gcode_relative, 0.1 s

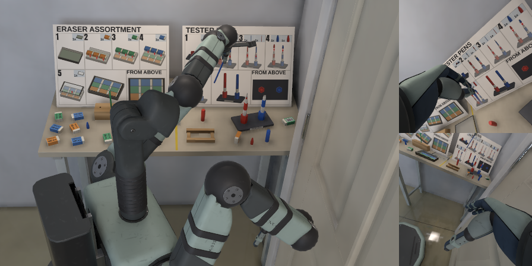R 373 -75 110, -34 24 -91, 65 76 -4, 81, tips 13 -10 103, 18 89 104, 3 89 105, -11 90 102. L 570 505 252, 17 9 -98, -23 -96 -13, 0, tips 13 -32 105, 13 -48 106, 5 -37 60, -8 -34 54. Base. Camera -169 -718 1158, 36 66 -66, 89 -44 4

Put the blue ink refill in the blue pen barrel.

T2 G91 G1 X21.0 Y-16.4 Z-1.1 A-1.8 B-2.9 C-2.0 S0.0
